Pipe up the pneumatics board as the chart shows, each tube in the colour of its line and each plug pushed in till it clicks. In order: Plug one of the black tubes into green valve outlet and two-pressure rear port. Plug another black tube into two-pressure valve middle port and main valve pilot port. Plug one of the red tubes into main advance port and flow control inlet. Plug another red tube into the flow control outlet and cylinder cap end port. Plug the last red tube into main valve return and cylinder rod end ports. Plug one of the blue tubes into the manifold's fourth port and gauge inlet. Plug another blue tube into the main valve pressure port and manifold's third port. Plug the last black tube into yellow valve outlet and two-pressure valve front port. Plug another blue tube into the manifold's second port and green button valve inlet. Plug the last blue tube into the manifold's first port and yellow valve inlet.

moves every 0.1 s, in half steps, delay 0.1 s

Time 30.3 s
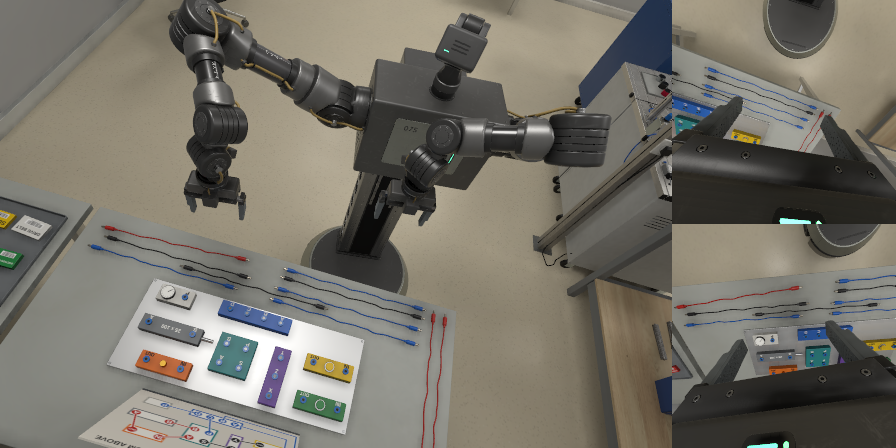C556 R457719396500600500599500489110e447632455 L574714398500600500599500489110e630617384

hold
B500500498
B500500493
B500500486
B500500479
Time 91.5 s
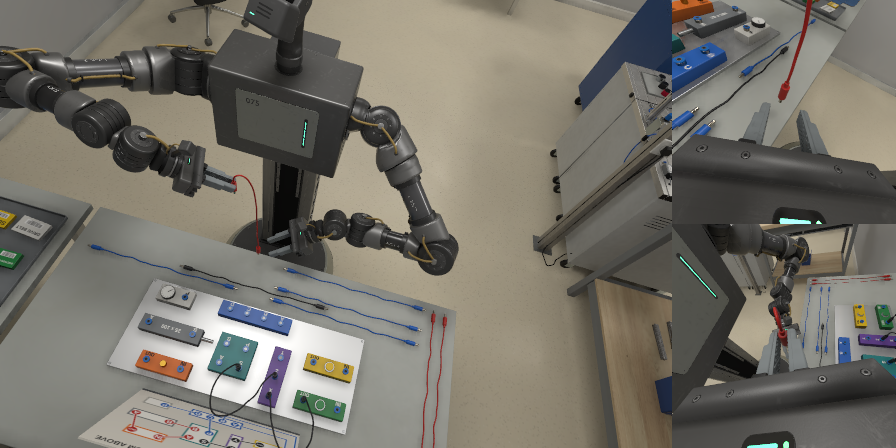C556 R468693400586550506506500400012e353658430 L490775404415550486484500599039e607731384

hold
L490498497
L478498494
L466498490501500502500
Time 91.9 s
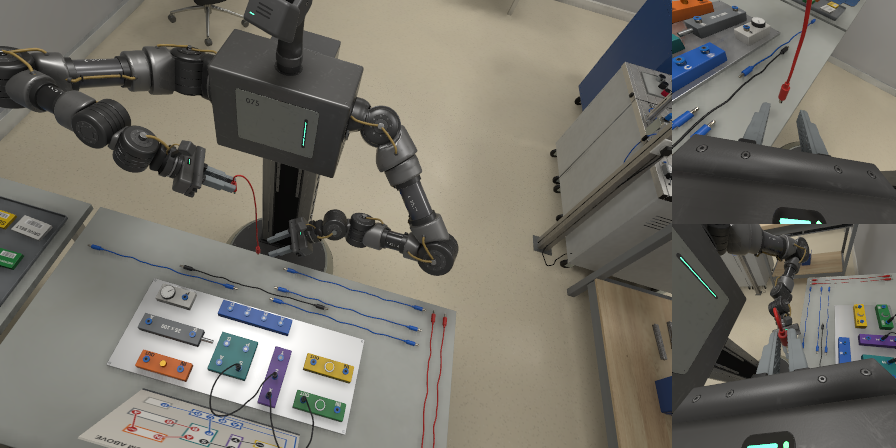C556 R469693400586551506506500400012e353658430 L489774404415550486484500599039e605731383

L459498490
L464498491
L477498495
L489500498
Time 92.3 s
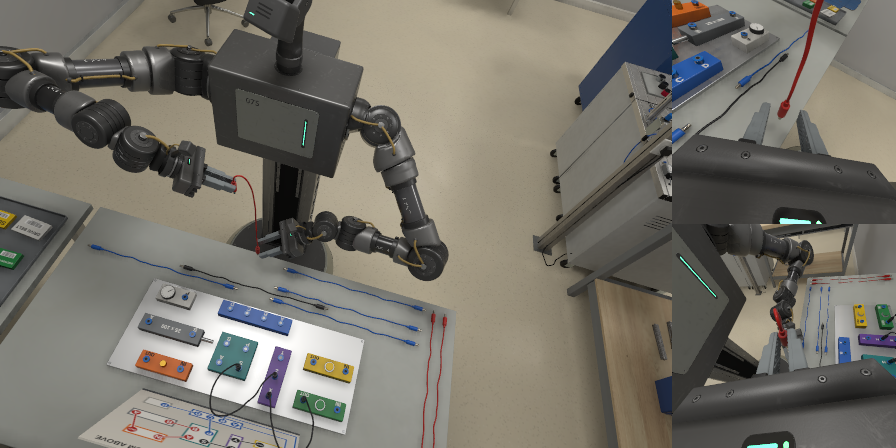C556 R468694400586550506506500400012e353658430 L482774402414550486484500599039e599733380

hold
L500500500
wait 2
L500500500500500500461
hold
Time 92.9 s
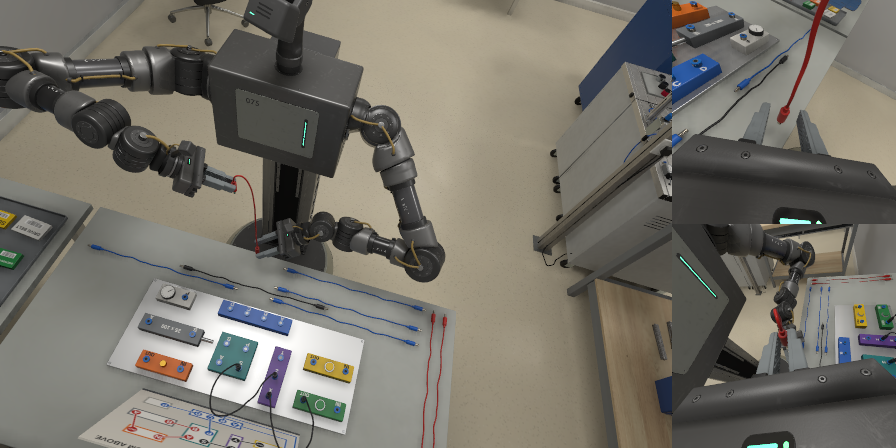C556 R468693400586550506506500400012e353658430 L481774402414550486484500599039e597733379

hold
hold
hold
hold
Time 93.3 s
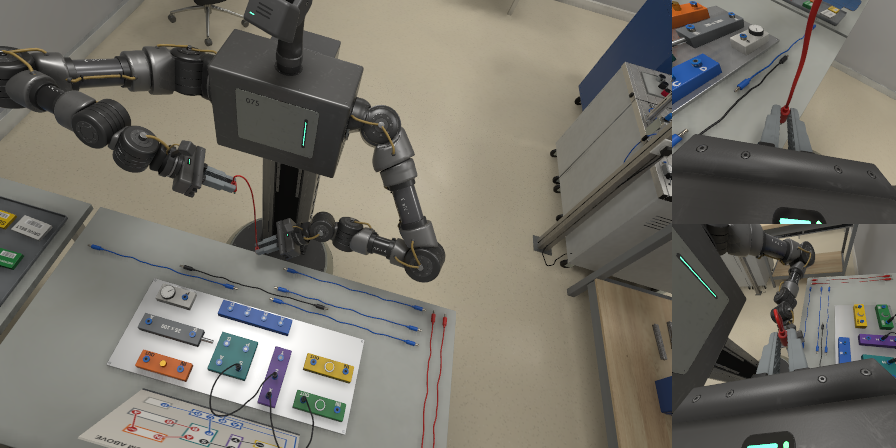C556 R468693400586550506506500400012e353658430 L481774402414550486484500599011e597733379

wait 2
R496510491500504500500 L499498491500498500500
R492524479500510500500 L496494481500494500500
R486546463500520500500 L490490463500490500500
R481562450500528500500 L487486450500486500500
R477578437500536500500e491542501 L484484440500482500500e480484475
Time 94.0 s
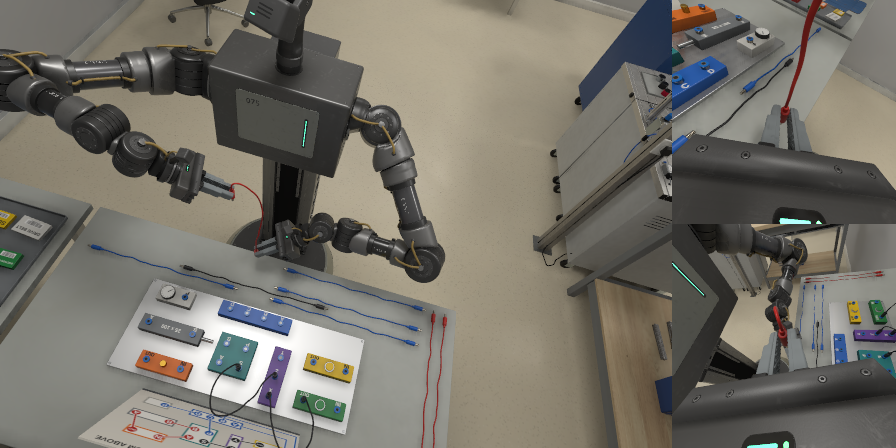C556 R467698395586551499499500400012e352661430 L480773398415550483480500598011e596732378

R475584431500540500500e490550500 L482482434499480498500
R474588430500540500500e495554496 L483480431499478498500
R472588429500540500500e495554496 L484480430500478500500
R472588429498540501500 L484482430500478500500
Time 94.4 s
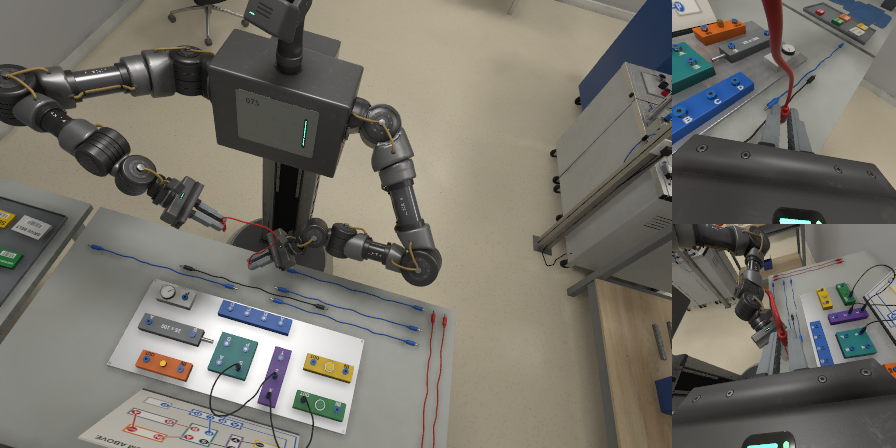C556 R462715382583550478474501404012e351671430 L476769385418550472467500594011e592728373

R472588429498542501500 L483480431500480500500
R472590429498542501500 L484480430500478500500
R470588431500540500500 L485480432500478500500
R470584428500540500500 L484484430502480499500e468464469
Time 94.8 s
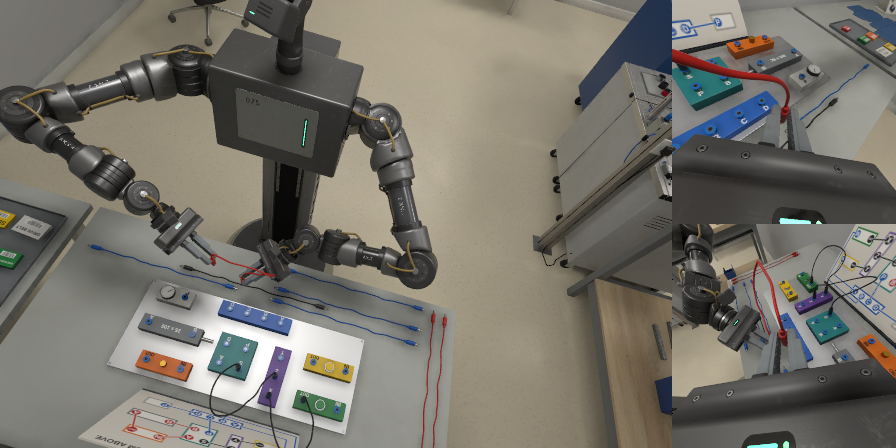C556 R456734367573551455447500415012e351684428 L473766370423550460453500588011e587724368

R471580422500538500500 L484486426499480498500e468458466
R470568413498536501500e527546473 L482490417499482498500
R468556404498532501500 L485498410500484500500
R470544396498530501500 L485502403502486499500
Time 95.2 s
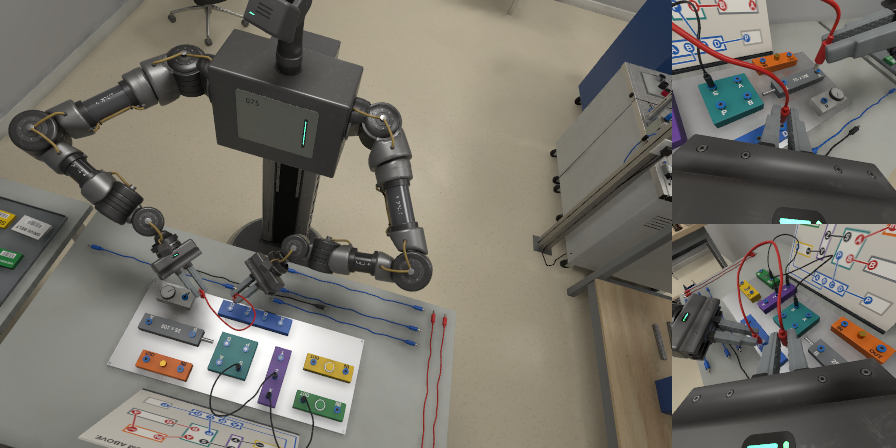C556 R450750351559551437427500432012e356696424 L469763354430550449441500581011e580716362

R472536392500526500500 L484508398502486499500
R472530389500526500500 L481508395500486500500
R473530394500524500500 L481510401500488500500
R479532412498520501500e546520462 L485512417500490500500
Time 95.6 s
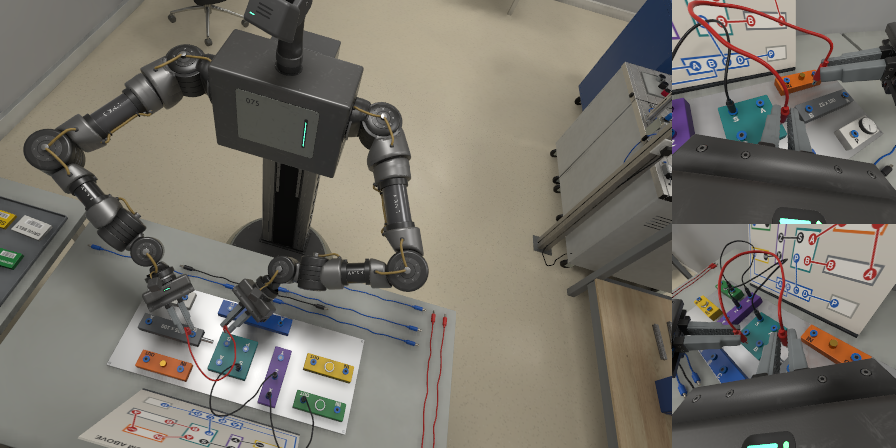C556 R443760327544551427414500448012e366703414 L465764331436551442433500574011e573712359

R484532430498516501500e541518468 L487516438500492500500
R491534460500510500500e530522481 L494518465
R496532481499506498500e518524494 L497518485499498498500
R498524494e512516496 L499516496
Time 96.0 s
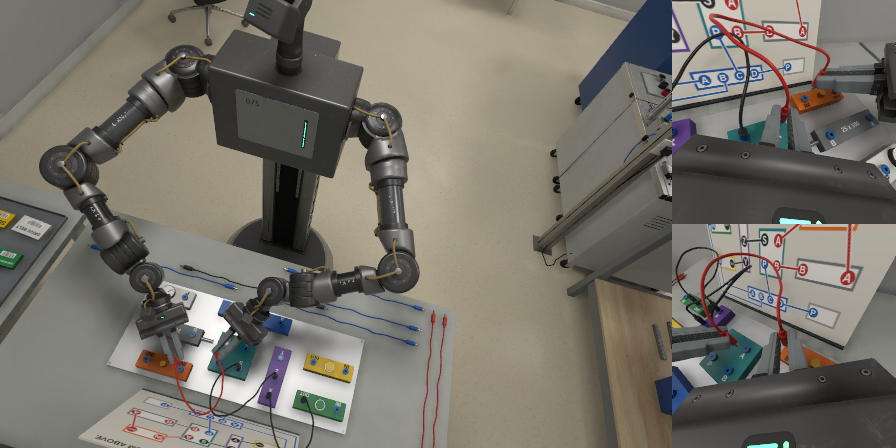C556 R440767315537551423410500457012e373708410 L463768319439551439429500571011e569713358

R502516499e508508497 L498512501
R500508500e503506500
hold
hold
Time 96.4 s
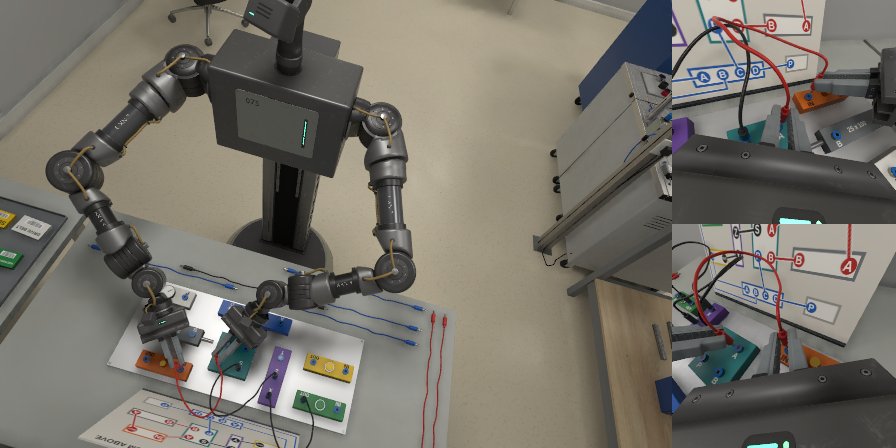C556 R440770314537551422409500458012e374709410 L463770319440551439429500571011e568714359

hold
hold
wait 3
R501504502 L502504499500500503500
R501512502 L502508499
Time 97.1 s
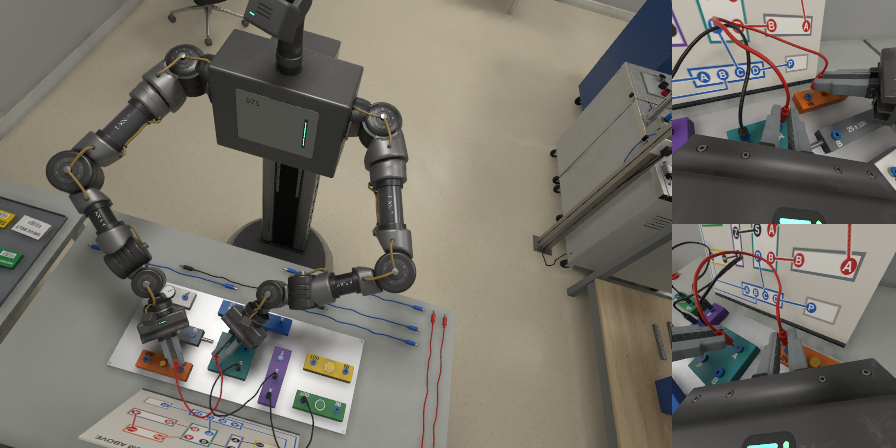C556 R440771314537551422409500458012e374709410 L463770319439551439429500571011e569714359

R501518502 L502512499500500503500
R500518500 L500514500
R500516500 L500516500
R500512500 L501514502
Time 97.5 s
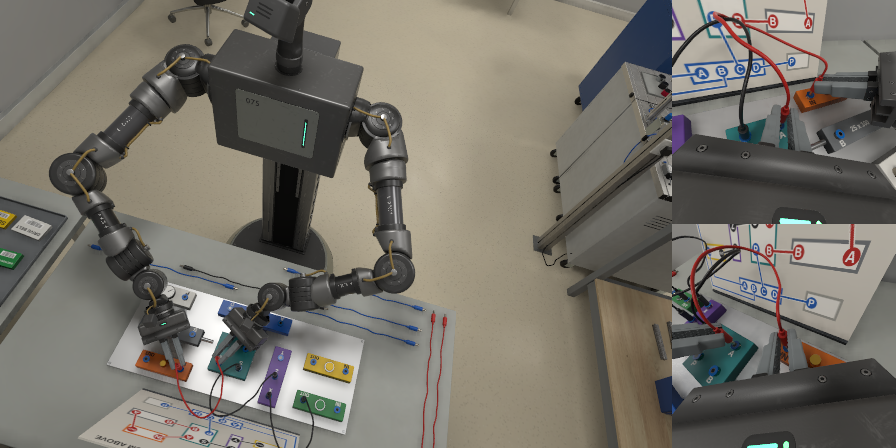C556 R440774314537551422409500458012e375711410 L463773319439550439429499571011e568716360

R501508502 L501510502
L500510500
L500508500500500500500
R501504502503498500500
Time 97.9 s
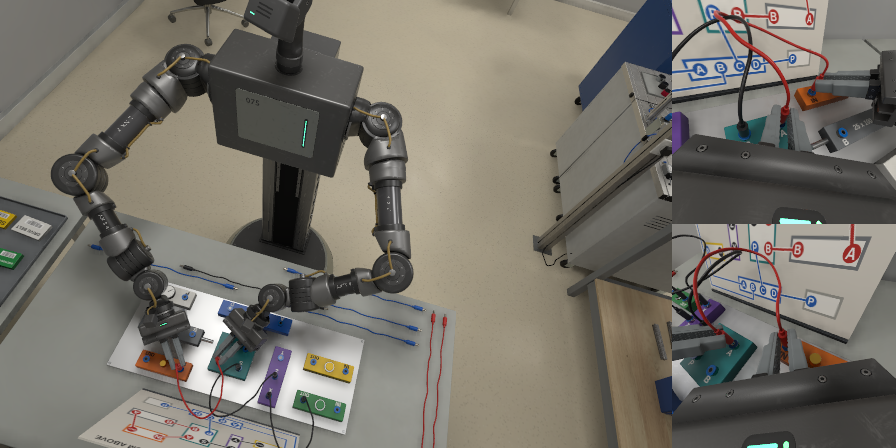C556 R440774314536550421409500458012e375712411 L463774319438549439429499570011e568717360

hold
hold
R501510502 L500506500
R501514502 L500512500
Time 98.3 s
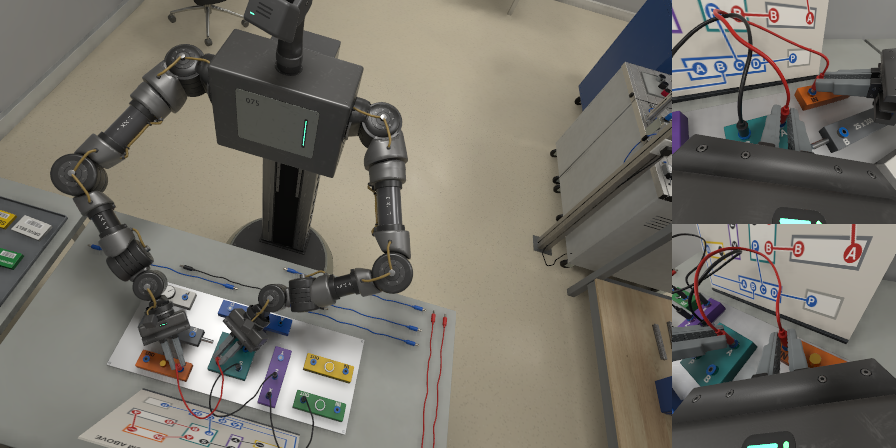C556 R440774314537550422410500457012e375712410 L463775319438549438429499570011e568717360

R501520502 L500518500
R501524502 L500524500
R501524502 L499524498
L499522498
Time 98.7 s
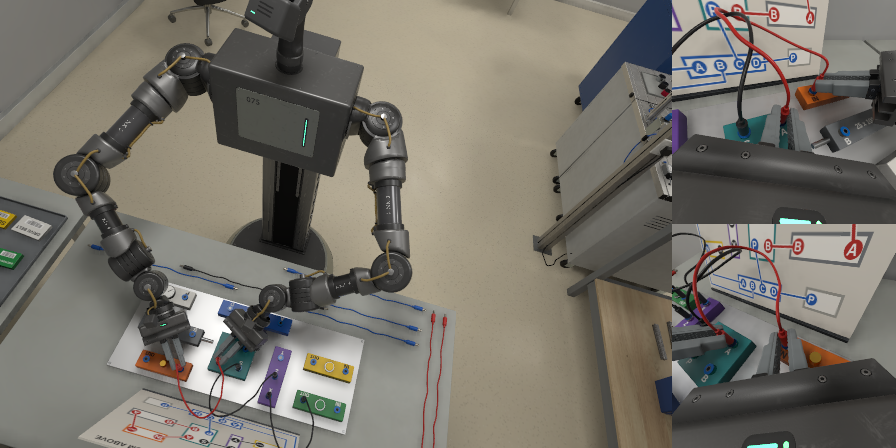C556 R440776315537549421410500457012e376714411 L463776319438548438429499570011e568719361

R500512500 L499512498
R500504500 L500506500
R500498500 L500500500
R501494502 L500496500
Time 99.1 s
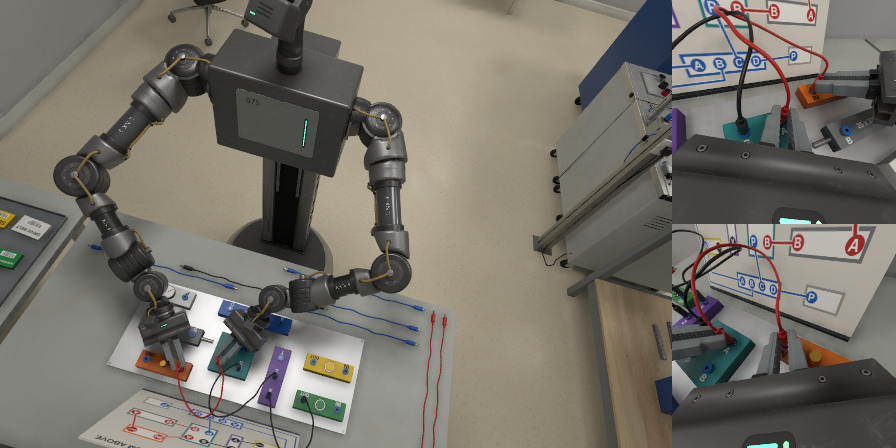C556 R440777314537550422410500457012e375713411 L463776319438549438429499570011e568719361

L500494500
R501492502
hold
hold
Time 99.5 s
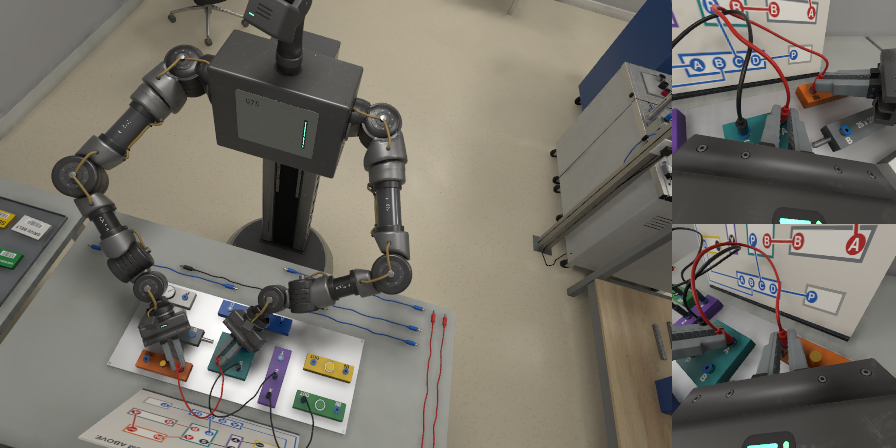C556 R440777314537552423410500457012e375713410 L463776319439550439429499571011e568718360

R501492502497500500515 L500494500498500501514
R500492503497500500513 L500494500498500501513
R500494503
hold
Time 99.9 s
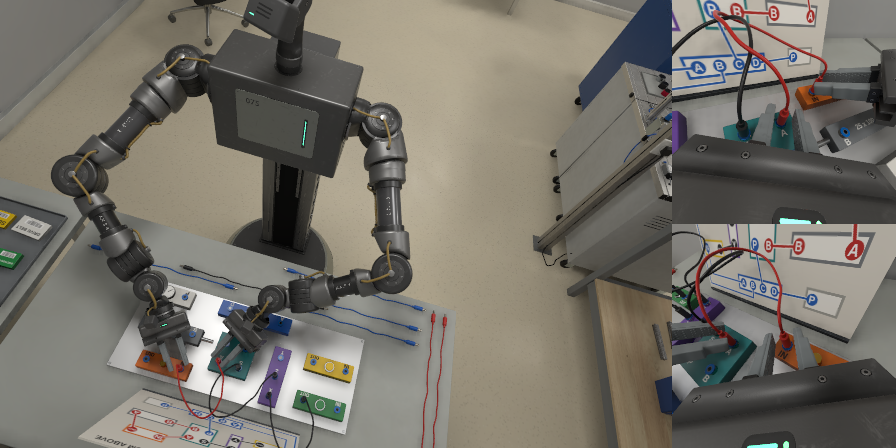C556 R440775315537551422410500457025e375712410 L463775319438549439429499571025e568718360

hold
hold
hold
hold
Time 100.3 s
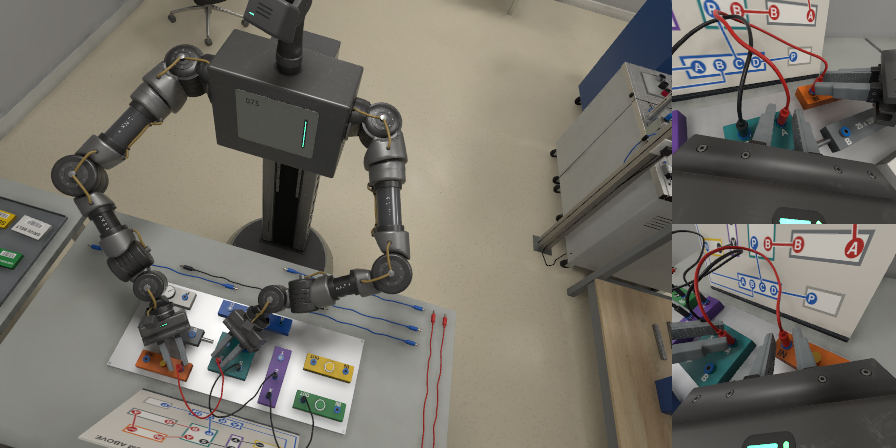C556 R440776315537551422410500457025e375712411 L463776319438549439429499571024e568718360

hold
hold
hold
hold
R495496511500500500514 L509496509500500500503
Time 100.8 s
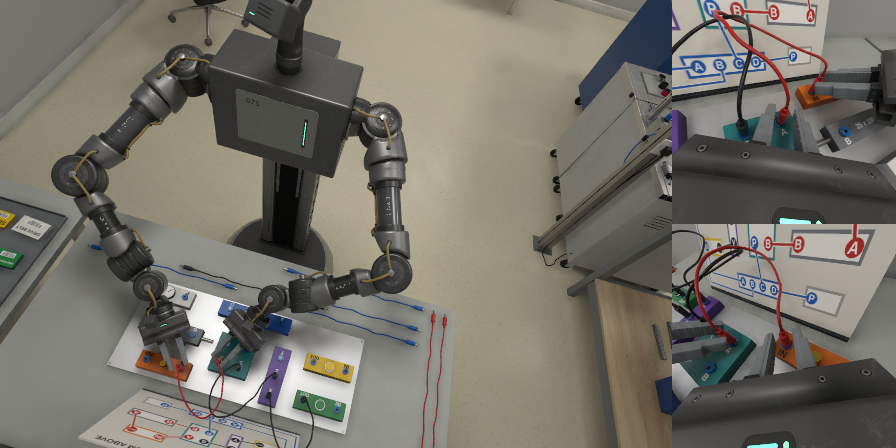C556 R440776315537551422410500457025e375713411 L463776319438549439429499571024e568718360

R492492523 L518492519e519490499
R493486545 L533484533
R501482566500496500500 L549478544502498499495
R516482587500492500500 L568480547508498497500
